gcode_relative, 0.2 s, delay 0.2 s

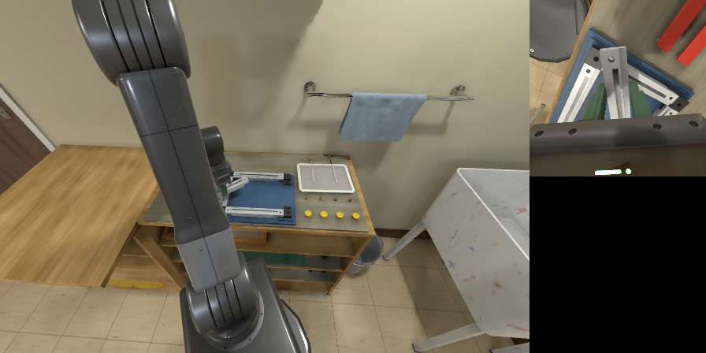R 438 -71 889, 2 -2 -100, 98 18 1, 29. Base. Camera -94 -30 1486, 65 -26 -72, -37 -93 0

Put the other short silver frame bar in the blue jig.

G91 G1 X-16.7 Y-52.0 Z0.2 A-0.4 B0.0 C14.1 S0.0
